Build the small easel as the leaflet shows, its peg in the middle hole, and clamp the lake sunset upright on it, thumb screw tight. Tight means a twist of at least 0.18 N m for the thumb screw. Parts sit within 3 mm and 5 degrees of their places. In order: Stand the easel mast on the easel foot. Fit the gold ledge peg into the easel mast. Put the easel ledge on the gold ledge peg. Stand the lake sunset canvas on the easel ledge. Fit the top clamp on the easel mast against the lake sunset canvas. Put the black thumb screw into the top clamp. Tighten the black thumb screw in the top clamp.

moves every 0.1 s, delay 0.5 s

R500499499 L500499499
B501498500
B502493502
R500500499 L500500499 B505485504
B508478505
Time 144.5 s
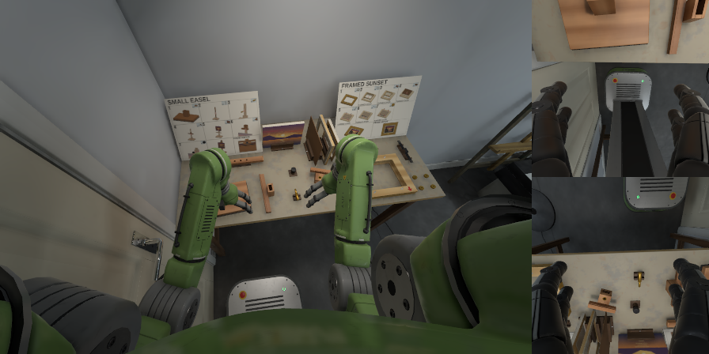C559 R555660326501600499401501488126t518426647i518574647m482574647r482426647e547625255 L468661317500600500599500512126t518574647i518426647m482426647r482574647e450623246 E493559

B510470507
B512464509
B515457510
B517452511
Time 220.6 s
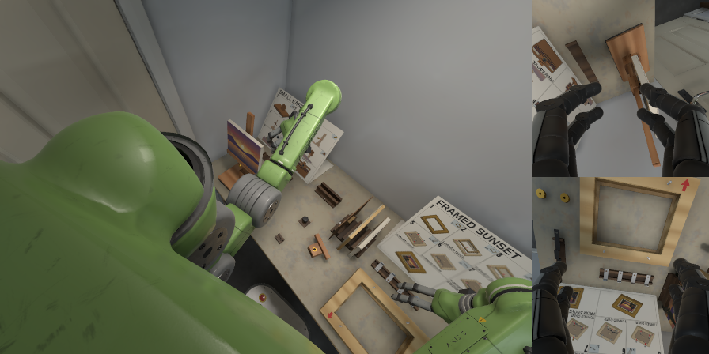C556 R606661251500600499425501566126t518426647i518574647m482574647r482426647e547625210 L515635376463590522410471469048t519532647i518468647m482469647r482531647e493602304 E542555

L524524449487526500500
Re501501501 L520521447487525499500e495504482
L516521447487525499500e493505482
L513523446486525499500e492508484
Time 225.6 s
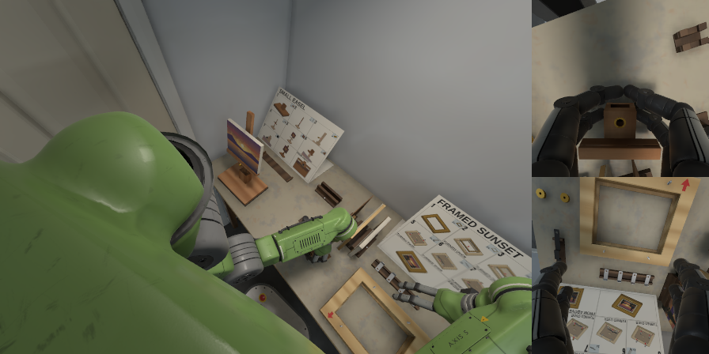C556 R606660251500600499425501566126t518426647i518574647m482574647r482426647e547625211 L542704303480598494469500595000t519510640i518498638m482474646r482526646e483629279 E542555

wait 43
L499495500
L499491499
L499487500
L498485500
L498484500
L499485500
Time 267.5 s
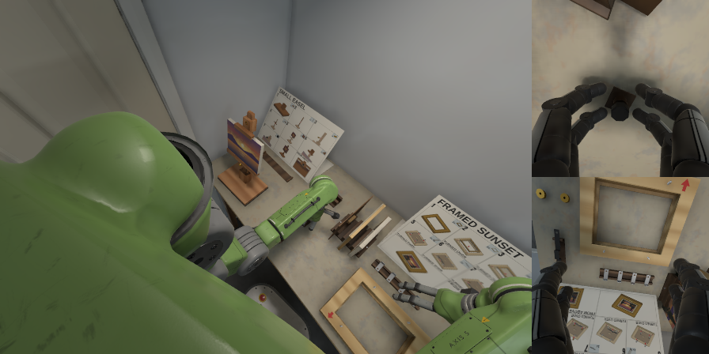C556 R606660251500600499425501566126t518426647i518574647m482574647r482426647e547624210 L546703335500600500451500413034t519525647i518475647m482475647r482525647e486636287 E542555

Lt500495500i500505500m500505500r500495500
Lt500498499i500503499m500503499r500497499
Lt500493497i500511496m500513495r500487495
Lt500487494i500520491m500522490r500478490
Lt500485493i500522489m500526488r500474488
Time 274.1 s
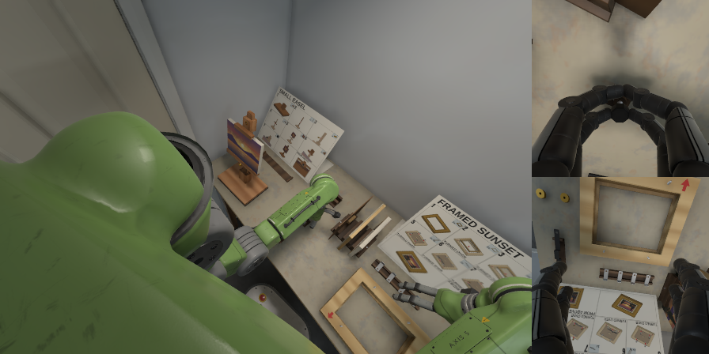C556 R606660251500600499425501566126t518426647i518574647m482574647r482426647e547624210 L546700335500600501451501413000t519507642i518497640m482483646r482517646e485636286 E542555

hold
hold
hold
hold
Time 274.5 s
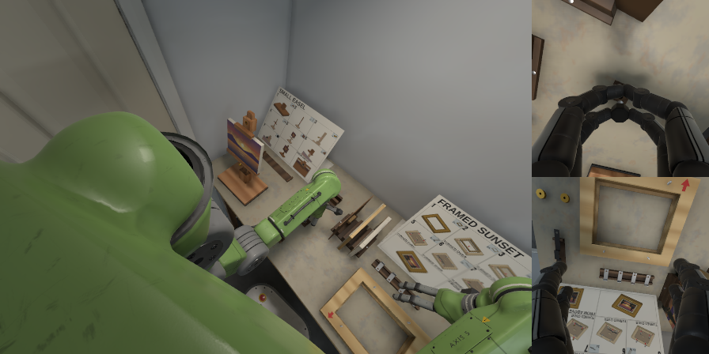C556 R606660251500600499425501566126t518426647i518574647m482574647r482426647e547624210 L546694335500600501451501413000t519507642i518497640m482483646r482517646e486635287 E542555

L499500500
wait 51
L500489500
L500476500499499499500
L499462502495497496500
L497452506491494493500
L497447511487489489500
L496447514484485486500
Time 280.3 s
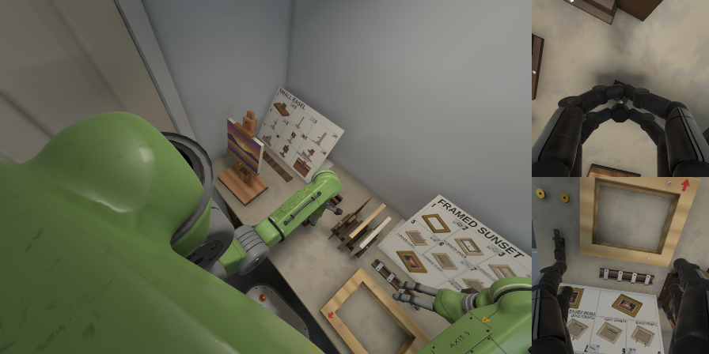C556 R606660251500600499425501566126t518426647i518574647m482574647r482426647e547624210 L546694335500600500451500413000t519507642i518497640m482483646r482517646e486635287 E542555

L494451516482483484500
L493454516482482484500e494479518
L489455518482480485500
L485455520482479486500
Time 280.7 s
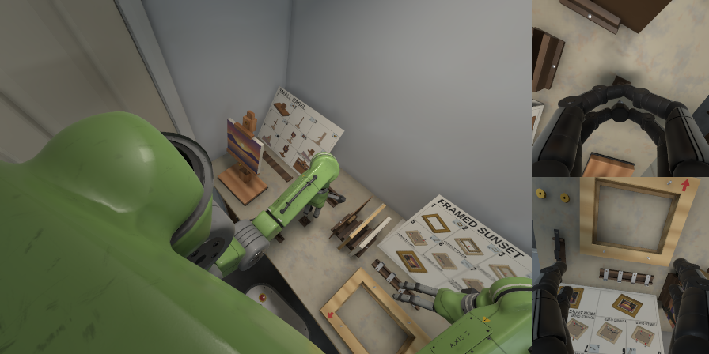C556 R606660251500600499425501566126t518426647i518574647m482574647r482426647e547624210 L546677337508599492457497410000t519507642i518497640m482483646r482517646e486631289 E542555

L480456521483479487500
L476456522484478487500
L471459523485477488500e484486506
L467462524487476489500e484494505
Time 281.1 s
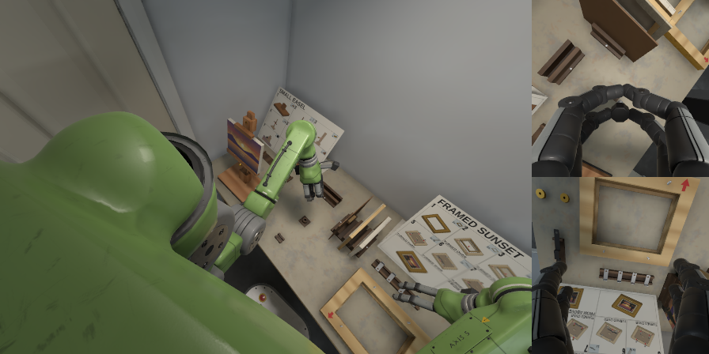C556 R606660251500600499425501566126t518426647i518574647m482574647r482426647e547624210 L544657343535590474478481404000t519507642i518497640m482483646r482517646e484621295 E542555

L464466524489477491500e484499504
L461469524490477492500e484501504
L458472524492477492500e484501503
L455475524494478492500e484499501
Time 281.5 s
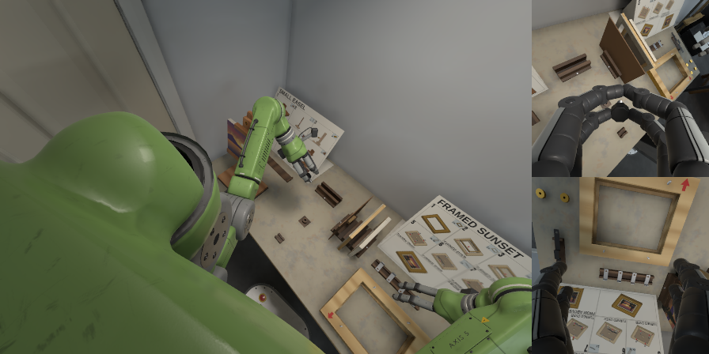C556 R606660251500600499425501566126t518426647i518574647m482574647r482426647e547624210 L537638352560574469503459409000t519507642i518497640m482483646r482517646e479612300 E542555

L453478523495478493500e484499499
Re500499500 L452481522497478494500e485504499
L500499499500500500500
hold
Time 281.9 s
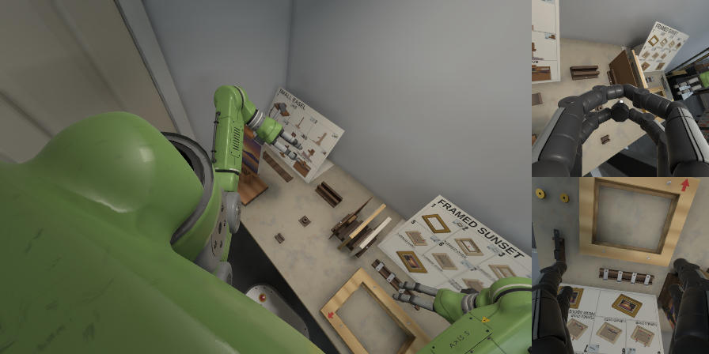C556 R606660251500600499425501566126t518426647i518574647m482574647r482426647e547624210 L522623363578560483526443422000t519507642i518497640m482483646r482517646e472610301 E542555

hold
L501500498
hold
hold
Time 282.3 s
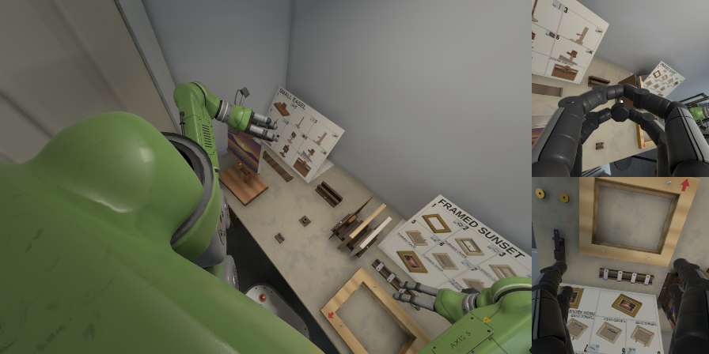C556 R606659251500600499425501566126t518426647i518574647m482574647r482426647e547623210 L504614374585552504542436436000t519507642i518497640m482483646r482517646e465609301 E542555

hold
hold
hold
hold
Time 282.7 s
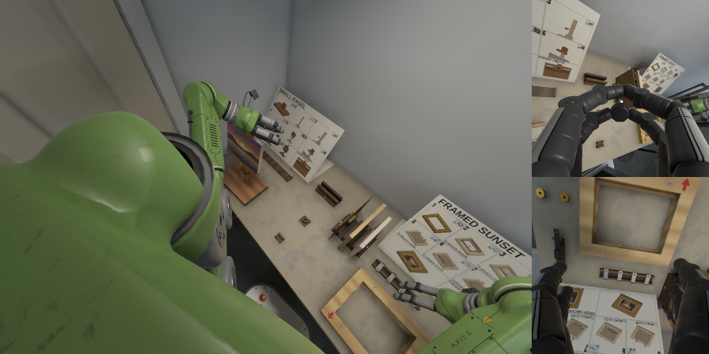C556 R606659251500600499425501566126t518426647i518574647m482574647r482426647e547623210 L509616370584554496537437432000t519507642i518497640m482483646r482517646e466609302 E542555

hold
hold
hold
hold
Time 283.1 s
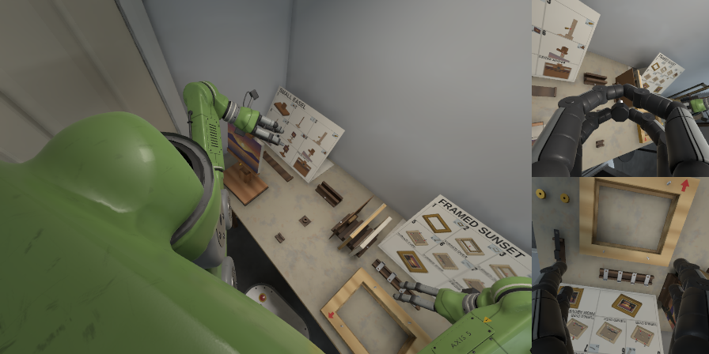C556 R606659251500600499425501566126t518426647i518574647m482574647r482426647e547623210 L510616370584554496537437432000t519507642i518497640m482483646r482517646e467610302 E542555

hold
hold
hold
hold
hold
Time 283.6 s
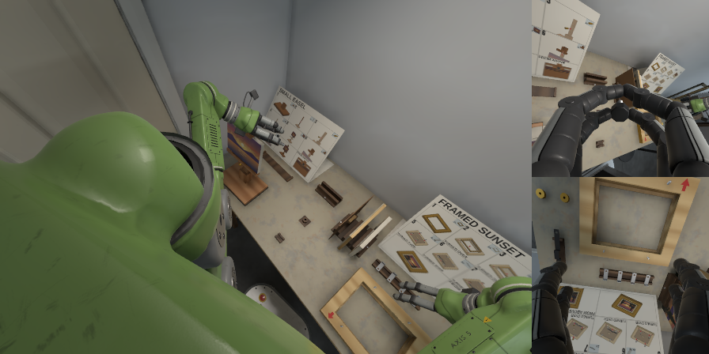C556 R606659251500600499425501566126t518426647i518574647m482574647r482426647e547623210 L510616370584554496537437432000t519507642i518497640m482483646r482517646e467610302 E542555

hold
hold
hold
hold
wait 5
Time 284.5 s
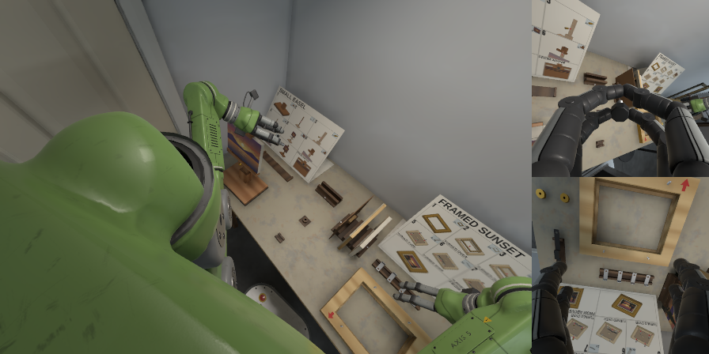C556 R606659251500600499425501566126t518426647i518574647m482574647r482426647e547623210 L510616370584554496537437432000t519507642i518497640m482483646r482517646e467610302 E542555

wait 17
L495493501501496498500
L487488504503490495500
L500499498500500500500
L506505495
hold
hold
hold
hold
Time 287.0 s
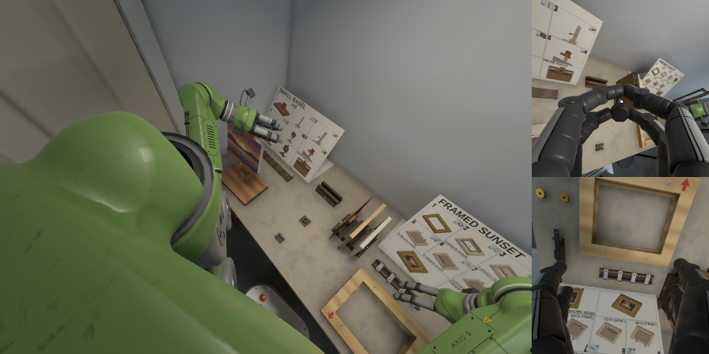C556 R606659251500600499425501566126t518426647i518574647m482574647r482426647e547623210 L507614372586551503540437433000t519507642i518497640m482483646r482517646e466611300 E542555

hold
hold
hold
hold
